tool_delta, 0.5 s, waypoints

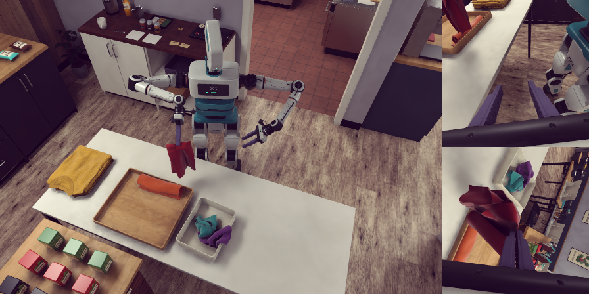R -259 1369 1161, -4 60 -80, 3 -80 -61, 3. L 150 1584 1353, -77 64 0, 0 0 100, 57. Base. Camera 1721, 0 77 64, 100 1 0

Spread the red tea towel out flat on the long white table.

R497503501496499506497 L500500500 B500500500
